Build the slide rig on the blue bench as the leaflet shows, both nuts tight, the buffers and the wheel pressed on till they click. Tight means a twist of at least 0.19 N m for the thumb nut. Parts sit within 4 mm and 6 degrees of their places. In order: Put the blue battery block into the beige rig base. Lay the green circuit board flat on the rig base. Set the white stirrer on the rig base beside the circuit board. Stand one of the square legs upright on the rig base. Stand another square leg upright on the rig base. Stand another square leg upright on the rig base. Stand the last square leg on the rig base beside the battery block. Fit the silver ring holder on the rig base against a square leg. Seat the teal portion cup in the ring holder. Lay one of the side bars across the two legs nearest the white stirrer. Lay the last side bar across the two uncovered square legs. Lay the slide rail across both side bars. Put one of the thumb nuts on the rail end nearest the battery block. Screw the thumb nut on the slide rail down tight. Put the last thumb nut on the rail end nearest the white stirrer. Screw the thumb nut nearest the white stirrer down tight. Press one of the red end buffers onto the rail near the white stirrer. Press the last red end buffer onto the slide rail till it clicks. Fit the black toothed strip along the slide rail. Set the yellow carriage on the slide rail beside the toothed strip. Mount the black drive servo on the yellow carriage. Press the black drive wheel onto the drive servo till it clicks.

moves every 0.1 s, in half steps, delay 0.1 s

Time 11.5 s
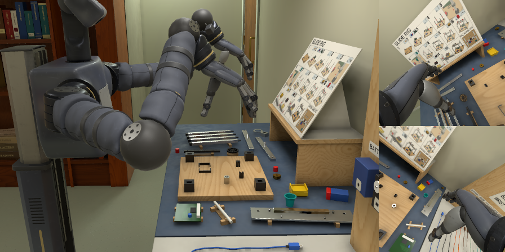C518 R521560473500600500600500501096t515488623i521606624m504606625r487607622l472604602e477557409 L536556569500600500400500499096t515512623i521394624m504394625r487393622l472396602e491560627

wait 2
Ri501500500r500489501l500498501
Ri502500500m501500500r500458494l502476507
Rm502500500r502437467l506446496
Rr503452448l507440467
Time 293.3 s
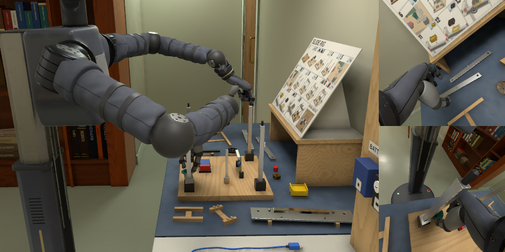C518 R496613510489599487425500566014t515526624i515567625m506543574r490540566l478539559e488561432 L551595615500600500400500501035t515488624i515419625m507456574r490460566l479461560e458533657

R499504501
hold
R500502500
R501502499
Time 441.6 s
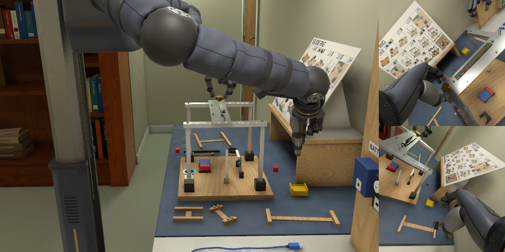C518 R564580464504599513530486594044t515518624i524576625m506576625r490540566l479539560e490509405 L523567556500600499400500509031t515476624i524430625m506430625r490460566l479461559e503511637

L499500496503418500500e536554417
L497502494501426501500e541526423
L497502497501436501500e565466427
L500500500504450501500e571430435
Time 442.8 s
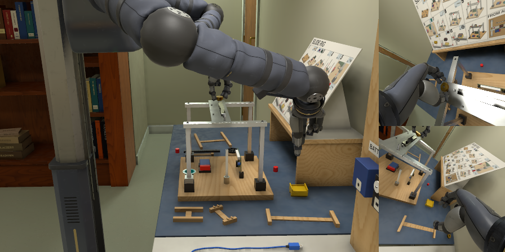C518 R564580464504599513530486594044t515518624i524576625m506576625r490540566l479539560e490509405 L523569555500600500424500435031t515476624i524430625m506430625r490460566l479461559e520505615

Lt500495500i500505500m500504500
Lm500504500
Lt500496500i500505500m500504500
Lt500496500i500505500m500504500
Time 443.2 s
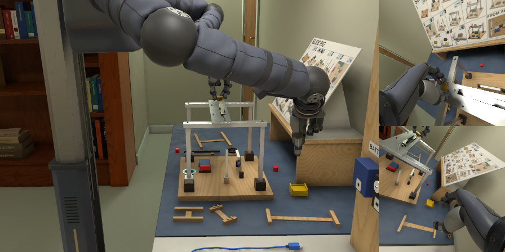C518 R564580464504599513530486594044t515518624i524576625m506576625r490540566l479539560e490509405 L523569555500600500424500435023t515472624i524434625m506434625r490460566l479461559e520505615

Lt500501500i500505500m500504500
Li499499500m500505500
Lt501495499i499502499m500501500
Lt501489498i499504499m500501499r500499498l500500499
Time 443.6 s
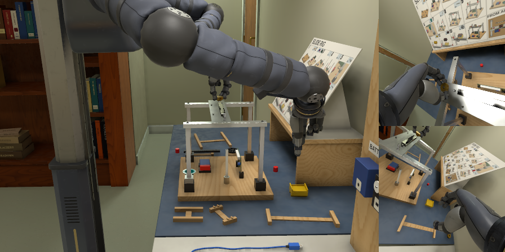C518 R564580464504599513530486594044t515518624i524576625m506576625r490540566l479539560e490509405 L523569555500600500424500435020t515473624i524437625m507438626r490460566l479461559e520505615

Lt501488498r500500497l501500497
Li499505498m500503498r500500497
Li499507498m499504498r500500497l501500497
Lr500500497
L499500501500510500500t501490497r500500497l500500498
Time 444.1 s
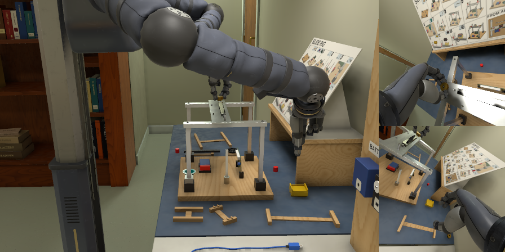C518 R564580464504599513530486594044t515518624i524576625m506576625r490540566l479539560e490509405 L523569555500600500424500435018t515470625i524437625m506437625r490460562l479461556e520505615

L499498501500526500500
L499498501500542500500m500504499r500499497l500499498
L499498501500554500500l500499498e496458533
L499498501500560500500t500490497i499507498l500499498e493452538
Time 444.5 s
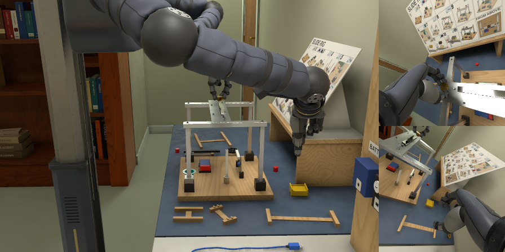C518 R564580463504599513530486594044t515518624i524576625m506576625r490540566l479539560e490509405 L523569555500600500411500455017t515469624i524437626m506438625r490460558l479460553e520500620

L499500501500562500500t500489497i499508498m500505498r499499498e488454544
L499500501500562500500t500488497l500499499e482456547
L500500500499562501500r500499499e477456547
L500500500499562501500t500487496r500498499l500499499e467468554
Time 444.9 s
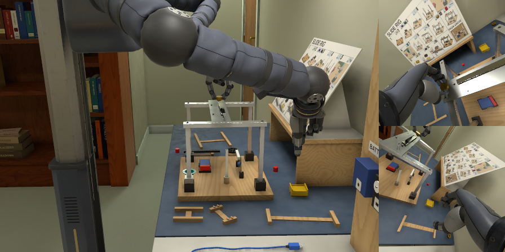C518 R564580464504599513530486594044t515518624i524576625m506576625r490540566l479539560e490509405 L523569555500600501400500500017t515469624i524438626m506438625r490459556l478459551e516490629

L499500501499562501500e451490564
L499500501499562499500e446498567
L501500501499560499500e448498556
L501500501499560501500e461484540
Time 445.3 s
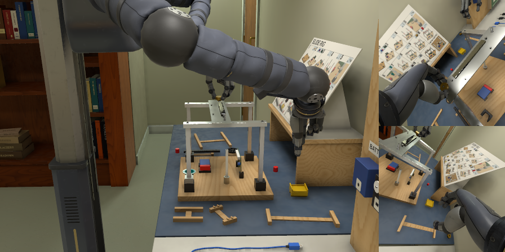C518 R564580464504599513530486594044t515518624i524576625m506576625r490540566l479539560e490509405 L523569555501600501411500545016t515469624i524438626m506438625r490457556l478458551e506488642

L501502501499562501500e469478532
L501502501499562501500e475482523
L500502500499562501500e487478513
L500502500499562501500e506468497
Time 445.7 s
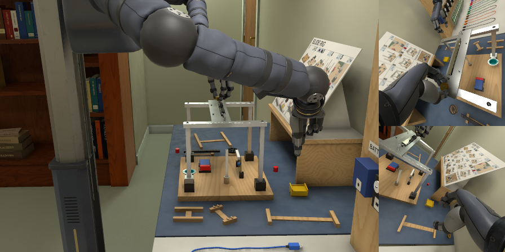C518 R564580463504599513530486594044t515518624i524576625m506576625r490540566l479539560e490509405 L523569555500600500441500581016t515469624i524438626m506438625r490457556l478458551e502483647

Re500498500 L500500500500560500500e521454481
L501500499500546500500t499488496i498508497m501505498e531448468
L501500499500530500500e532448464
L500500500500522500500e531446460
